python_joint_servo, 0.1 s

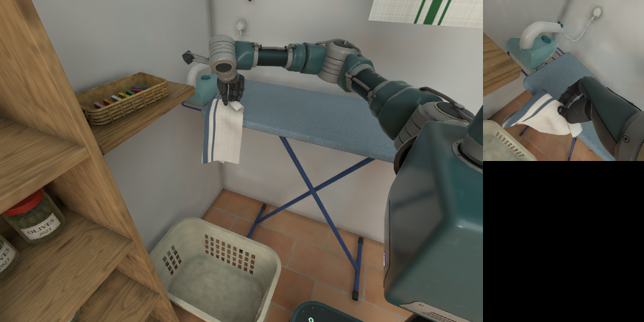R joints 98 54 -91 91 53 -106 106, 599 -367 953, 9 -6 -99, 24 -97 8, 1, tips 14 42 123, 21 57 126, 4 59 125, -13 52 122, -27 53 110. Torso joints 576. Camera 221 311 1320, 33 -70 -63, -91 -42 0
arm.servo_j([1.713, 0.950, -1.586, 1.589, 0.933, -1.850, 1.848])
arm.gripper.move(0.001)
arm.move_thumb(0.014, 0.042, 0.123)
arm.move_index(0.021, 0.057, 0.126)
arm.move_middle(0.004, 0.059, 0.125)
arm.move_ring(-0.013, 0.052, 0.122)
arm.move_little(-0.027, 0.053, 0.110)
torso.move(0.576)

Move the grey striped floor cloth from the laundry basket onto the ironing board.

arm.servo_j([1.741, 0.987, -1.637, 1.548, 0.902, -1.799, 1.818])
arm.gripper.move(0.000)
arm.move_thumb(0.018, 0.061, 0.115)
arm.move_index(0.020, 0.043, 0.121)
arm.move_middle(0.004, 0.053, 0.123)
arm.move_ring(-0.013, 0.051, 0.122)
torso.move(0.570)
